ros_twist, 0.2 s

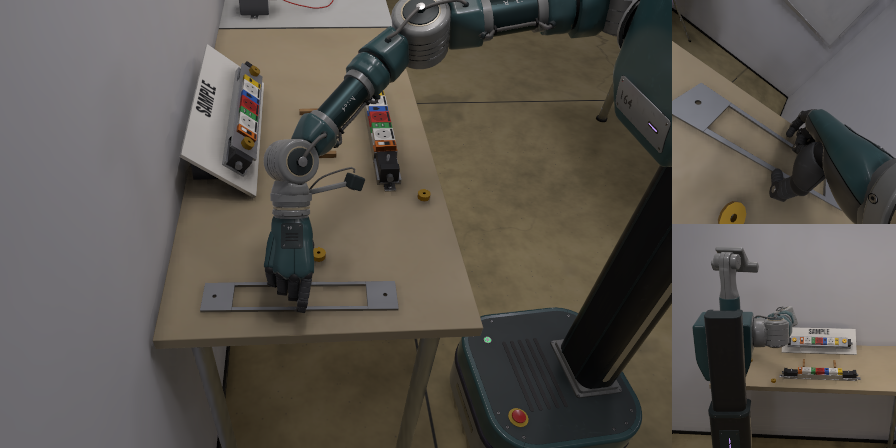R 634 73 17, 0 0 -100, 11 99 0, 36, tips 15 12 112, 15 81 113, 7 44 74, -10 40 66, -22 39 59. Base. Camera 670 647 744, -11 -70 -70, -99 14 2

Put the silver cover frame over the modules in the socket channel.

twist: {linear: {x: -0.003, y: 0.001, z: -0.008}, angular: {x: 0.00, y: 0.00, z: 0.00}}
gripper: {position: 0.036}
thumb: {thumb_x: 0.000, thumb_y: 0.000, thumb_z: 0.000}
index: {index_x: 0.000, index_y: 0.000, index_z: 0.000}
middle: {middle_x: 0.000, middle_y: 0.000, middle_z: 0.000}
ring: {ring_x: 0.000, ring_y: 0.000, ring_z: 0.000}
little: {little_x: 0.000, little_y: 0.000, little_z: 0.000}
cmd_vel: {linear: {x: 0.000, y: 0.000}, angular: {z: 0.00}}
